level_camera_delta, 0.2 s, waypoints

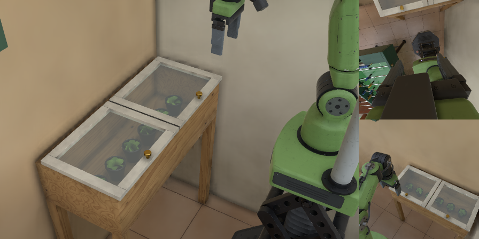R 129 558 986, -1 100 1, 48 0 88, 90. Camera 1838, 1 64 77, 100 -2 0

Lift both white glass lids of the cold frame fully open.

R495512511503500505495
